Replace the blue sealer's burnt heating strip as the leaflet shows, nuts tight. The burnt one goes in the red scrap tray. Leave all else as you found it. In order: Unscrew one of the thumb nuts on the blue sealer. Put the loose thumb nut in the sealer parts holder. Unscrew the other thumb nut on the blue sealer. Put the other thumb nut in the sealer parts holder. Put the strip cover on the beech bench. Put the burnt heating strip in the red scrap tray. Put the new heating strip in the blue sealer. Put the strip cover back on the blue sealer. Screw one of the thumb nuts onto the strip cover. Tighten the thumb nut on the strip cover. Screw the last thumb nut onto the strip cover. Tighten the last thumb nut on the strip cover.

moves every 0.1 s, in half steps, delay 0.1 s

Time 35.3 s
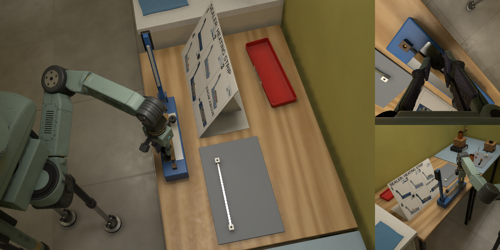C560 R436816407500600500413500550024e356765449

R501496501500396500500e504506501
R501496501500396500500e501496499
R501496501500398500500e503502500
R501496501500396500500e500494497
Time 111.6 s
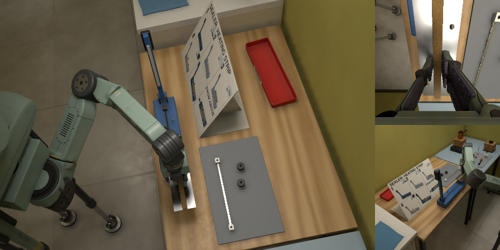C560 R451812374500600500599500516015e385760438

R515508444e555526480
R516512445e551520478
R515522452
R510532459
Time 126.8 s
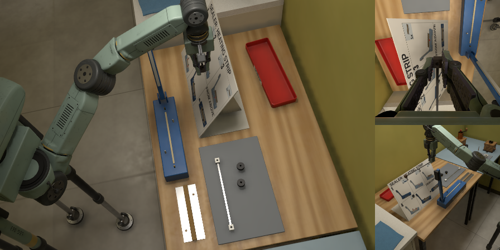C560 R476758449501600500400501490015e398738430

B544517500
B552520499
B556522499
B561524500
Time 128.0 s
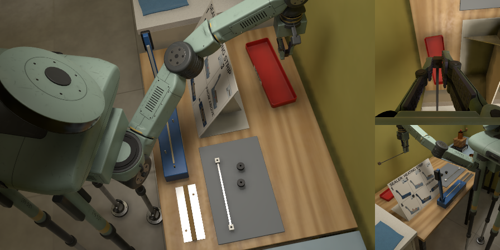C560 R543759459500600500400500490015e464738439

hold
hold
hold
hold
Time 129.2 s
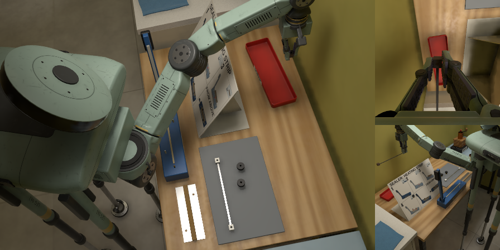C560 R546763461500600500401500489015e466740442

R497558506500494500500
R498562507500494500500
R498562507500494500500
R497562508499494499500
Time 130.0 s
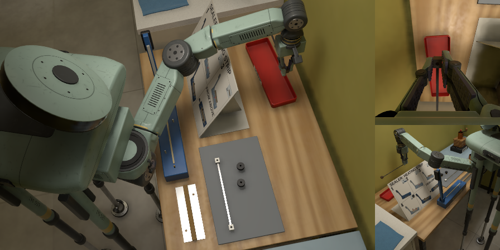C560 R545789464500600500402500480015e459751452

R497552508500494500500
R499544504500496500500
R500532503
R500522503500498500500
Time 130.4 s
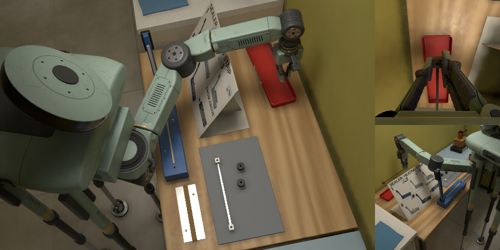C560 R544799465500600500403500477015e457757455

R499516501
hold
R500502500
hold
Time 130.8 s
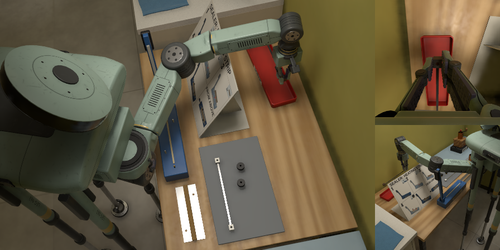C560 R544802465500600500403500476015e456758456

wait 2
Re496480496
Re494456489
Re495448486
Re497450483
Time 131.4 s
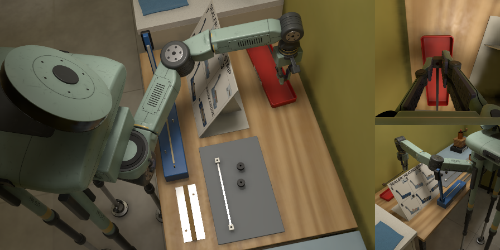C560 R544802465500600500403500476015e456754455

Re497454483
hold
R500498500
hold
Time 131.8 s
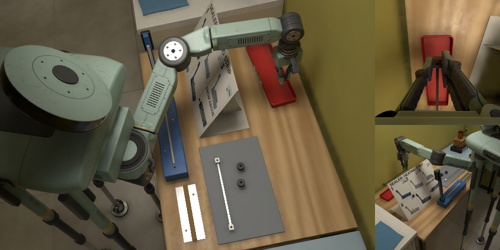C560 R544802465500600500403500476015e455745452

hold
R500508500
R503538500e503504500
R504584501e504510501
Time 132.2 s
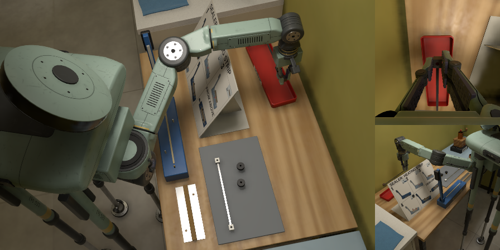C560 R544803465500600500403500476015e455746452

R503618503e507518504
R497616500e504520507
R494576500e500512506
R496532499
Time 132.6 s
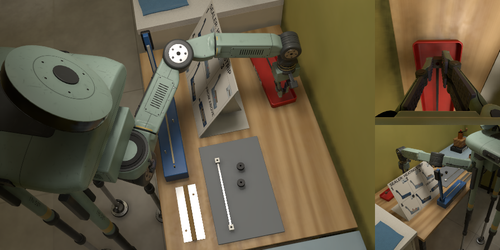C560 R544825465500600500403500476015e456749453

hold
hold
hold
R500500500e503490494
Re507478487
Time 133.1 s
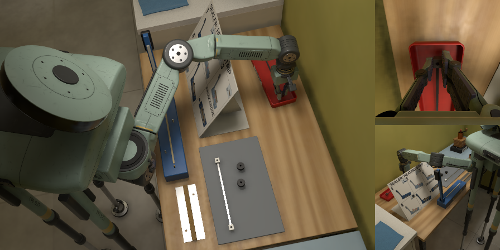C560 R544827465500600500403500476015e456750453

Re509472483
hold
hold
R499500501
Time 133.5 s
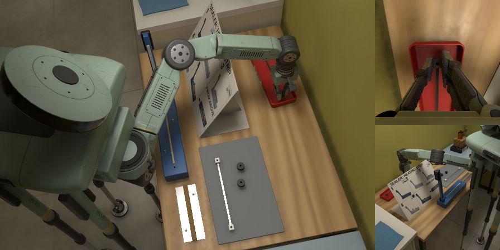C560 R544827465500600500403500476015e457746451

hold
hold
hold
R500502500
R500504500
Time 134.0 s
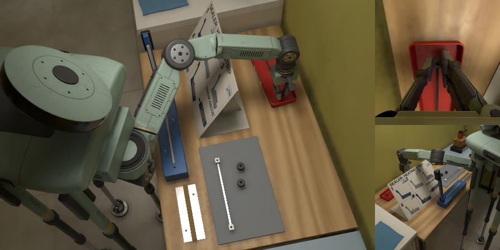C560 R544827466500600500403500476015e457746451

R500508500e498512507
R500510500e498518510
R500512500e498520510
R500512500e496520510
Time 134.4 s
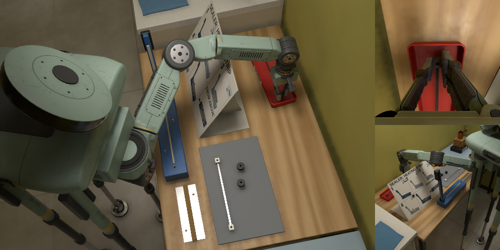C560 R544829466500600500403500476015e457748452

R501512499e497518508
R500508500e498516507
R500506500
hold
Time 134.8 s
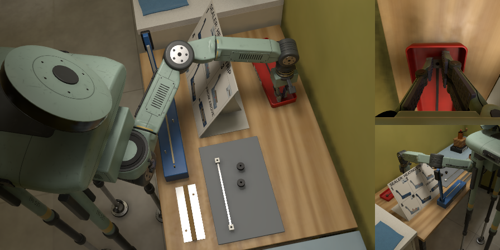C560 R544831465500600500403500476015e456752454

R500502500
hold
hold
hold
R500498500500500500517
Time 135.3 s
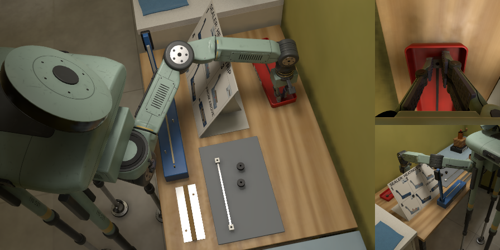C560 R544832465500600500403500476015e456752454

hold
hold
hold
hold
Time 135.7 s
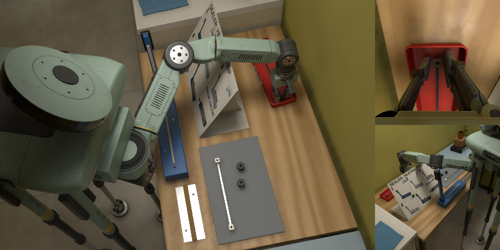C560 R544832465500600500403500476030e456752454

hold
R500496500
R501484499
R500466500
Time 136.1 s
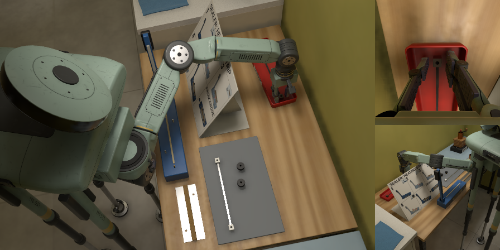C560 R544831465500600500403500476033e456752454

R500448500e494490500
R500432500e493494501
R500420500e494498503
R501412496e500490497
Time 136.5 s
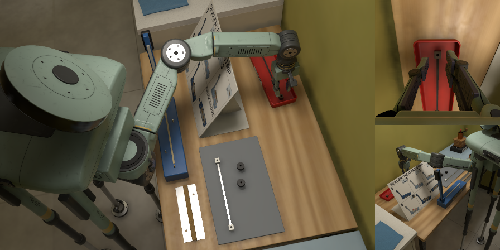C560 R544819465500600500403500476033e455750454

R503410492e506490494
R504410482e509484489
R505412476
R503420463e510476485
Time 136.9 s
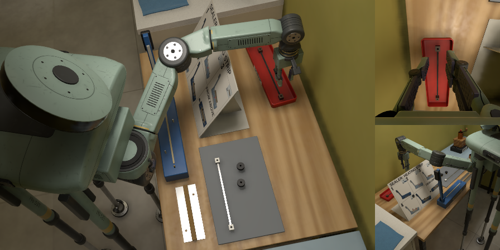C560 R545799463501600500403501476033e455747453

R504430446e510484487
R507448432e513488487
R511460420e520498489
R514470414e523500489
